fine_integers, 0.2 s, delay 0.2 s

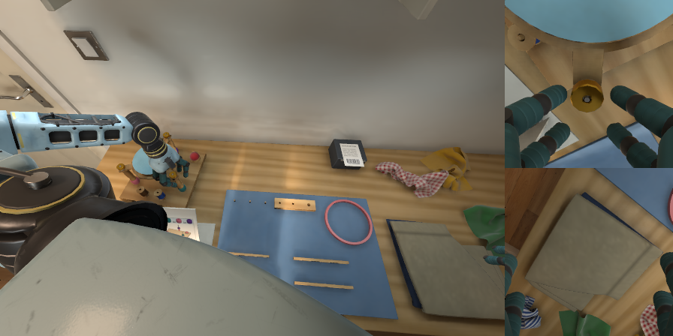R 378 -440 282, 0 0 -100, 50 87 0, 112, tips 19 -66 131, 19 66 131, -19 66 131, -19 -66 131. L 278 424 140, -1 -9 -100, 99 -16 0, 34, tips 18 25 131, 19 -25 131, -19 -24 131, -19 24 132. Base. Head 29 57. Camera 113 33 713, 47 26 -84, 48 -88 0
37777,-43961,28233,8071,30335,65,11170,1857,-6587,13115,1857,6573,13120,-1857,6572,13121,-1857,-6573,13120,27763,42378,13984,23483,19917,-1067,3393,1849,2477,13087,1857,-2536,13100,-1857,-2434,13129,-1857,2395,13155,0,0,0,4999,10005

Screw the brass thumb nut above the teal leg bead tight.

37784,-43968,28230,8069,30330,57,11170,1857,-6583,13117,1857,6567,13123,-1857,6567,13123,-1857,-6567,13123,27795,42340,13939,22573,20900,-949,3279,1849,2448,13081,1857,-2449,13100,-1857,-2477,13162,-1857,2501,13055,-1,-10,0,4994,9979
